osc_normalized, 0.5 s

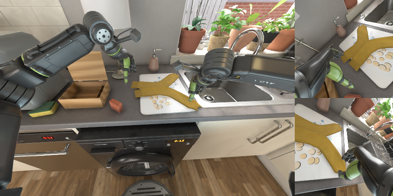R 453 -233 80, 0 0 -100, 91 -41 0, 40, tips 15 20 124, 21 74 126, 4 75 125, -12 76 122, -28 77 109. L 534 52 148, -7 -11 -99, -96 27 4, 96, tips 15 12 123, 21 -106 124, 4 -106 125, -13 -107 122, -28 -104 102. Base. Head -3 42. Camera 106 -6 386, 74 -4 -67, -5 -100 0

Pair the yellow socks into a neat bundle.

[0.000, 0.000, 0.000, 0.000, 0.000, 0.000, 0.16, 0.000, 0.000, 0.000, 0.000, 0.000, 0.000, 0.000, 0.000, 0.000, 0.000, 0.000, 0.000, 0.000, 0.000, 0.000, 0.015, -0.111, -0.006, 0.148, -0.100, -0.037, -1.00, 0.000, 0.000, 0.000, 0.000, 0.000, 0.000, 0.000, 0.000, 0.000, 0.000, 0.000, 0.000, 0.000, 0.000, 0.000, 0.000, 0.000, 0.000, 0.000, 0.000]
